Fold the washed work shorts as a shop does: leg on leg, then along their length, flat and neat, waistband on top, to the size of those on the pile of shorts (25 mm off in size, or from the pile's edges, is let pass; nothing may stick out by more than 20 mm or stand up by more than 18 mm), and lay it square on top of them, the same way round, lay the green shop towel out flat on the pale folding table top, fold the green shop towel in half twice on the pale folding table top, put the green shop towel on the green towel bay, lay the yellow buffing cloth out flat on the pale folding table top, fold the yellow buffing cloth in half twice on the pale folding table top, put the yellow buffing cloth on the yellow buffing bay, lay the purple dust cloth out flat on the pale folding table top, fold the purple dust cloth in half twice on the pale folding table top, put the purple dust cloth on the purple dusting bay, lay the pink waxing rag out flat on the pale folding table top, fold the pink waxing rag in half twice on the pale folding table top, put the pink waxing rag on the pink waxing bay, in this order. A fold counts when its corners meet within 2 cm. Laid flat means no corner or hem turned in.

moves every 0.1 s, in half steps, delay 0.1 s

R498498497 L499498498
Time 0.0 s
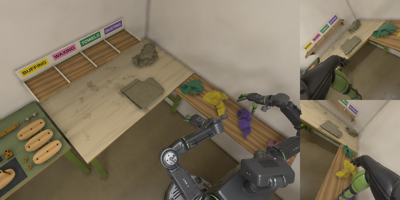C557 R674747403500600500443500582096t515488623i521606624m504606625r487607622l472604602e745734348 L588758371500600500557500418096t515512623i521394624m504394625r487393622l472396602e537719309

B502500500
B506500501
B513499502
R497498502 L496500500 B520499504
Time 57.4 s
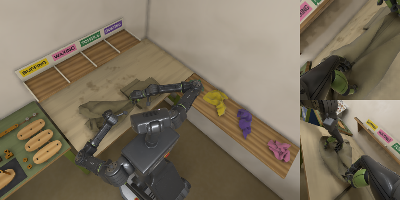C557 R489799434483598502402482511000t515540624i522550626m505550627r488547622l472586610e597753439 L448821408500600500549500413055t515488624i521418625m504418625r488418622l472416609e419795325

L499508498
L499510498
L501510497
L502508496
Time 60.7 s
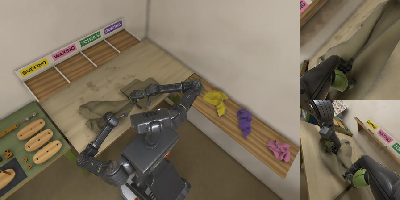C557 R489799434483598502402482511000t515540624i522550626m505550627r488547622l472586610e597753439 L448828408500600500549500413022t515473624i521437626m504436625r488439622l472437609e420798323

Lt500495500i500506500m500505500r500505500l501505500
Lt500494500i500507500m500505500r500506500l501505500
Lt500494500i500507499m500505500r500506500l500505500
Lt500494500i500508499m500505500r500506500l500505500
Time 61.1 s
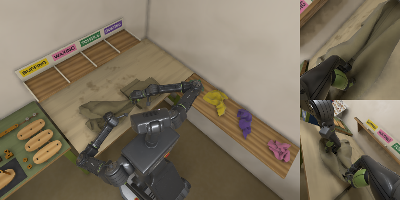C557 R489799434483598502402482511000t515540624i522550626m505550627r488547622l472586610e597753439 L448827408500600500549500413010t515468625i521444626m504442625r488445622l473444609e420798323

L499498498t500493500i500507499m500505500r500506499l500505500
Lt500492499i500507498m501506500r500506499l500505500
Lt500495499m501506500
Li499503499m500507499
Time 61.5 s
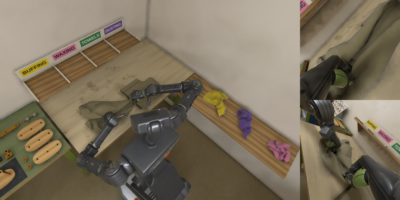C557 R489799434483598502402482511000t515540624i522550626m505550627r488547622l472586610e597753439 L448827408500600500549500413004t515468626i522450626m504447626r487452622l472450609e420797323

Lt501483496i499507498m500504498
Lt503468488i498514494m501507495
Lt505456479i497521489m501510493
Lt506455476i497524488m501512493
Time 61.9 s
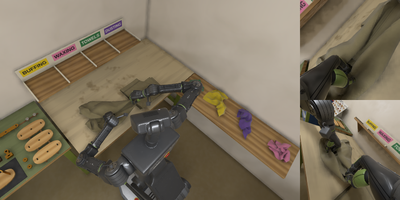C557 R489799434483598502402482511000t515540624i522550626m505550627r488547622l472586610e597753439 L448827408500600500549500413002t515465626i519450625m504447626r487453622l472451609e420797323

hold
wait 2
Lm501513493
L501492497
R498498497 L501482495
